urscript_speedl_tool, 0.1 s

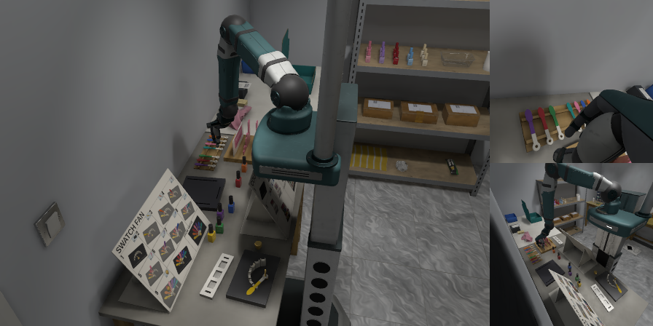R -158 1030 1529, -5 99 -11, -40 8 91, 10, tips 15 29 125, 16 65 126, 7 43 74. Base. Camera 1193, -2 60 80, 100 3 0

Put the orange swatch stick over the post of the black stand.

speedl(in_tool([-0.074, 0.264, -0.043, -0.26, 0.38, 0.62]), a=5)
rq_move(228)
set_thumb([0.000, 0.000, 0.000])
set_index([0.000, 0.000, 0.000])
set_middle([0.000, 0.000, 0.000])
set_base([0.000, 0.000, 0.00])
